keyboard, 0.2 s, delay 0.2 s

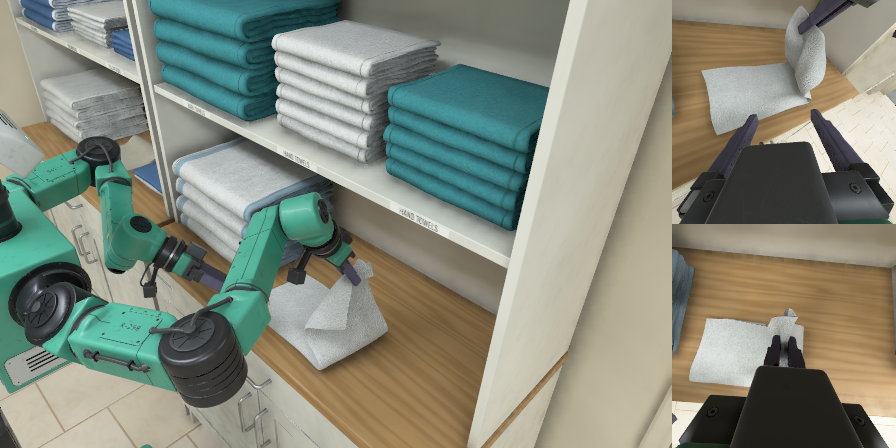R 33 651 804, 35 86 37, 70 2 -72, 10. L -189 685 799, 82 57 -4, 24 -41 -88, 78. Camera 810, 0 55 84, 100 0 0

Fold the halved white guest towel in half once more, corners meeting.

R> x4 L> d28 f9 s13 i7 l3
